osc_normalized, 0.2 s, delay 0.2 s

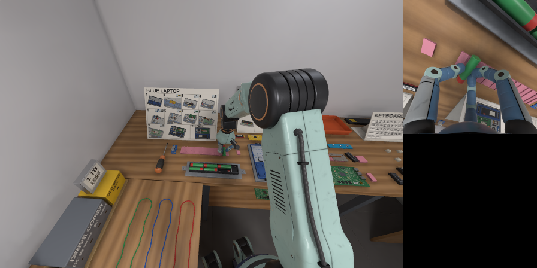R 486 -111 23, 1 0 -100, 41 91 0, 11, tips 0 -19 145, 6 9 141, -7 9 142. Base. Camera 53 181 637, 67 -25 -70, -35 -94 0

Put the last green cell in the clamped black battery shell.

[-0.110, 0.046, 0.096, 0.004, 0.009, -0.425, 1.00, 0.000, 0.000, 0.000, 0.000, 0.000, 0.000, 0.000, 0.000, 0.000, 0.000, 0.000, 0.000]
